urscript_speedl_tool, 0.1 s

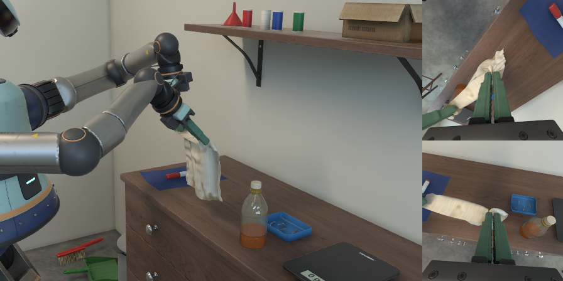R -10 340 1194, 56 70 45, 63 -1 -78, 2. L -75 339 1319, 19 98 -5, 19 1 98, 3. Camera 581, 1 28 96, 100 -3 0

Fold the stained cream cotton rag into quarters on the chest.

speedl(in_tool([-0.060, -0.018, -0.021, -0.05, -0.02, 0.05]), a=5) # right
rq_move(247) # right
speedl(in_tool([0.048, -0.021, 0.022, 0.02, 0.00, 0.10]), a=5) # left
rq_move(237) # left
